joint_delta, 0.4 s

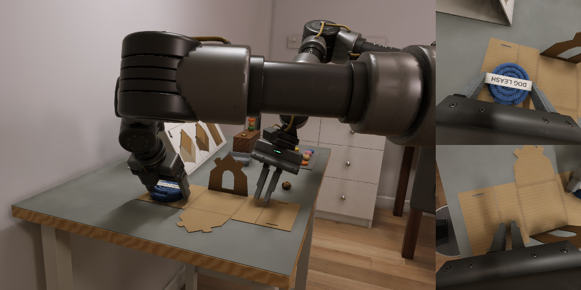R joints 104 5 -113 115 -44 -10 -84, 432 60 27, 12 41 -91, 97 16 20, 12. L joints 93 34 -105 81 -45 21 66, 635 158 22, 12 -57 -82, -98 -20 0, 87. Torso joints 617. Camera 112 774 346, 51 -82 -25, -84 -54 4

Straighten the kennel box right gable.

R474548514490533584456564 L497498498498500497499495
